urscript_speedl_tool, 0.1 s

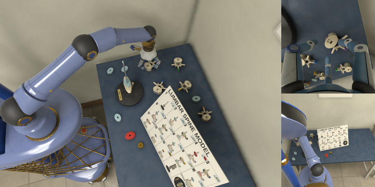R 14 940 625, 0 100 0, 76 0 65, 62, tips 0 -39 146, 34 19 146, -34 20 147. Base. Camera 1001, -3 91 42, 100 3 0

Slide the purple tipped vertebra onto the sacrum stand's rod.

speedl(in_tool([0.028, 0.001, 0.066, 0.01, 0.00, 0.09]), a=5)
rq_move(142)
set_thumb([0.000, 0.000, 0.000])
set_index([0.000, 0.000, 0.000])
set_middle([0.000, 0.000, 0.000])
set_base([0.000, 0.000, 0.00])
